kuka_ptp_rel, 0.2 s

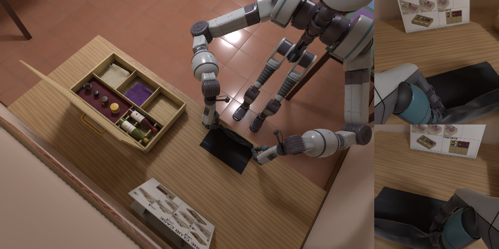R joints 69 46 -49 103 65 -74 57, 712 -150 916, -31 43 -85, 94 -2 -35, 0, tips 22 52 151, 30 68 154, 6 67 153. L joints 68 40 -45 102 62 -79 54, 716 115 918, -33 -42 -85, -93 2 36, 0, tips 18 -48 153, 29 -61 154, 6 -58 153. Torso joints 482. Base. Camera 1333 -40 2197, -37 -17 -91, -58 81 8

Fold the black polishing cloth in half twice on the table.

R: PTP_REL {A1 1.56, A2 -1.97, A3 -0.44, A4 -4.26, A5 2.86, A6 -2.82, A7 -1.44}
R: GRIP(0.1)
L: PTP_REL {A1 1.85, A2 -1.89, A3 -0.65, A4 -4.28, A5 2.40, A6 -2.94, A7 -1.02}
